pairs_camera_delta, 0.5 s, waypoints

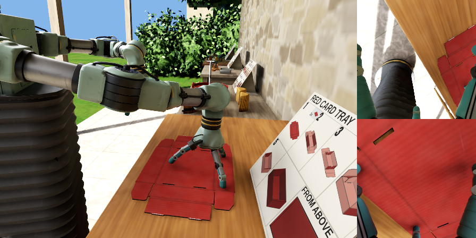R 85 163 808, -8 94 33, -35 -33 88, 142, tips 0 -110 127, 96 55 129, -96 55 128. L -132 -45 1078, 19 94 28, 97 -14 -20, 142, tips 0 109 127, 95 -55 129, -95 -55 129. Base. Camera 1187, 1 -95 -31

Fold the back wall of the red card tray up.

R: position x=-72 y=-1 z=+11 rotation rx=+0.0 ry=-0.6 rz=+0.0 thumb thumb_x=+0 thumb_y=+0 thumb_z=+0 index index_x=+0 index_y=+0 index_z=+0 middle middle_x=+1 middle_y=+0 middle_z=+1 | L: position x=+0 y=+0 z=+0 thumb thumb_x=+0 thumb_y=+0 thumb_z=+0 index index_x=+0 index_y=+0 index_z=+0 middle middle_x=+0 middle_y=+0 middle_z=+0 | base forward=+0 left=+0 turn_left=+0.0
